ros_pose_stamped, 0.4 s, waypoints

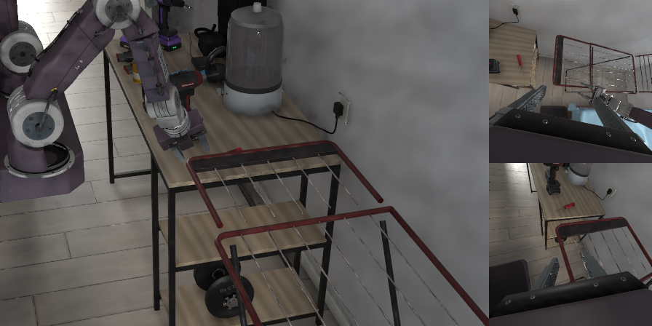R 436 -55 1027, 40 47 -79, 91 -12 39, 55. L 376 131 1354, 39 -28 -88, -17 -96 23, 110. Camera -30 -1735 2026, 29 81 -51, 95 -31 4
right_pose: {position: {x: 0.4358, y: -0.0547, z: 1.0271}, orientation: {x: -0.674, y: -0.662, z: -0.326, w: 0.032}}
right_gripper: {position: 0.0550}
left_pose: {position: {x: 0.3760, y: 0.1311, z: 1.3539}, orientation: {x: 0.967, y: -0.058, z: 0.210, w: 0.133}}
left_gripper: {position: 0.1100}

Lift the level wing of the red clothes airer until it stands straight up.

right_pose: {position: {x: 0.4609, y: 0.0182, z: 0.9087}, orientation: {x: -0.640, y: -0.708, z: -0.299, w: 0.011}}
left_pose: {position: {x: 0.3754, y: 0.1312, z: 1.3541}, orientation: {x: 0.967, y: -0.059, z: 0.210, w: 0.134}}
